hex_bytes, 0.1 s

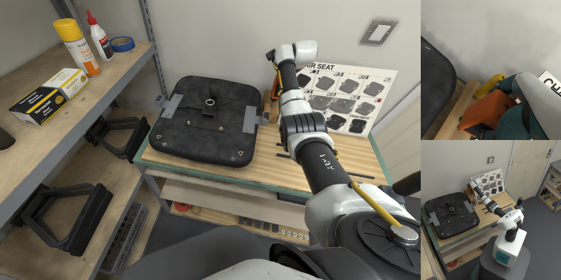R 315 474 698, 0 100 0, 21 0 98, 36, tips 15 20 124, 24 70 125, 6 71 125, -10 42 56, -22 42 51. Base. Head -20 50. Camera 677, 0 78 63, 100 0 0

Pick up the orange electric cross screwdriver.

8017EC706800800800C81800800800800800800800800800800800800800800800800800800800800
